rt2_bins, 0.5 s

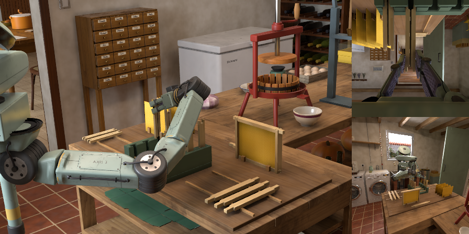R 561 474 1038, -61 67 -41, -74 -67 1, 23. Base. Camera 782 -1308 1583, -8 95 -31, 100 7 -5

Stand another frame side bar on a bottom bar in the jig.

0 127 128 112 128 128 128 254 128 128 128
